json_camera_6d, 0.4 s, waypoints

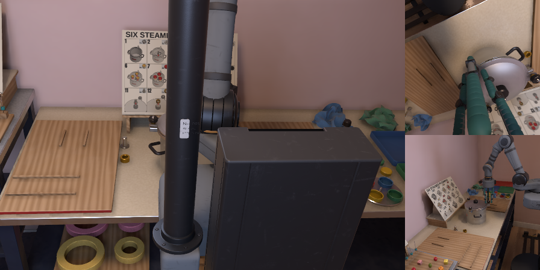R 18 2 1265, -6 84 54, -89 20 -41, 43. Base. Camera 864, 7 -84 -54
{"arm": {"position": [0.018, 0.002, 1.265], "rotation": [0.451, 0.504, -0.736, -0.891, 0.200, -0.409], "gripper": 0.043}, "base": [0.000, 0.000, 0.000]}

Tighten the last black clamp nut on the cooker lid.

{"arm": {"position": [0.019, 0.002, 1.265], "rotation": [0.822, 0.349, -0.449, -0.566, 0.420, -0.710], "gripper": 0.043}, "base": [0.000, 0.000, 0.000]}
